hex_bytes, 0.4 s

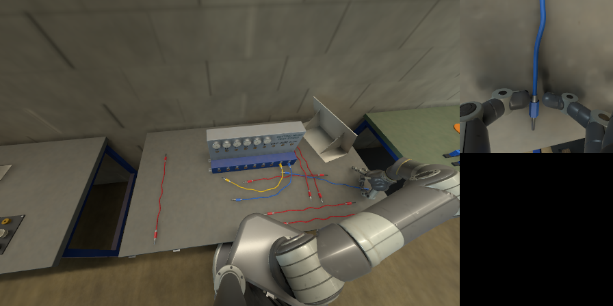R 798 891 335, 1 100 5, 22 -5 98, 16, tips 0 -21 158, 30 125 157, 0 18 160, -30 124 157. Base. Head 24 56. Camera 1697, 0 83 55, 100 0 0

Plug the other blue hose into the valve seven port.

8007FE818800800800F238008397F98008008008007C27FE8007F780C800800800800800
